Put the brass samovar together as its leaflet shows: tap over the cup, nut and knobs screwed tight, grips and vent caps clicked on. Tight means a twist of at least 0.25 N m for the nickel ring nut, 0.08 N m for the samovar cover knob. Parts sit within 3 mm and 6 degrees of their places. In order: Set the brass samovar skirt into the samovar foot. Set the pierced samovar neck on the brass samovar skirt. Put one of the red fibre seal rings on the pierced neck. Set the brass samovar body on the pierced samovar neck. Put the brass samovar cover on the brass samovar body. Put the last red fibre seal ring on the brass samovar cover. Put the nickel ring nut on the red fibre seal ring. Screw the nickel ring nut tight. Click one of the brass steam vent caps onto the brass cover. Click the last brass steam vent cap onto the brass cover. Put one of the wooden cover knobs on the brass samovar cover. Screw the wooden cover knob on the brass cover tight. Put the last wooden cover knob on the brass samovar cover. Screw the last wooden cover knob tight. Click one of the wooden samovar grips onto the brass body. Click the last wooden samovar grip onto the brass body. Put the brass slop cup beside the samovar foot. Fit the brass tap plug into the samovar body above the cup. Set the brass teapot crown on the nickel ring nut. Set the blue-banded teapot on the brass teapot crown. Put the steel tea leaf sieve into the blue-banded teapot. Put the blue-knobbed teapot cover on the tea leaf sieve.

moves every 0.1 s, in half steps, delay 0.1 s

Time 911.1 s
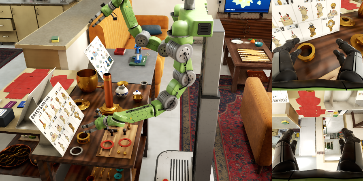C529 R425627732422562510487500401126t518426647i518574647m482574647r482426647e514656716 L423751592423547543548499587099t518558647i518443647m482443647r482558647e546710595

L486504460498480500500
L494504477498488500500
L500502490498492500500
L504502497
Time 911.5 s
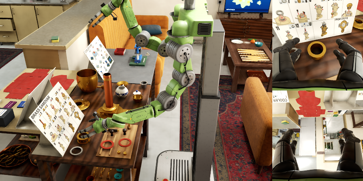C529 R425627731422562510487500401126t518426647i518574647m482574647r482426647e514656716 L421751585419547534539500592099t518558647i518443647m482443647r482558647e546710595

hold
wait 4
L502498500
hold
hold
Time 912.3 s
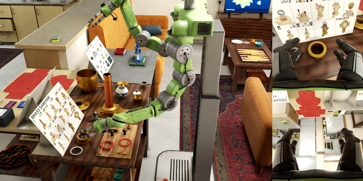C529 R425627732422562510487500401126t518426647i518574647m482574647r482426647e514655716 L421751585418547534538501592099t518558647i518443647m482443647r482558647e546710595

hold
L496516503
L489530506502500500500
L483538509
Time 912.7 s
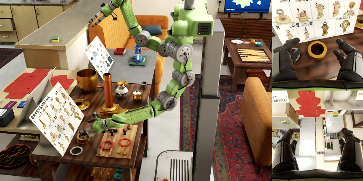C529 R425627732422562510487500401126t518426647i518574647m482574647r482426647e514656716 L419754586419547534539500592099t518558647i518443647m482443647r482558647e544710595

L483542509
L483540509
L487534508t500495500i500502500m500502500r500498500
L491526505t500490500i500507500m500508500r500493500
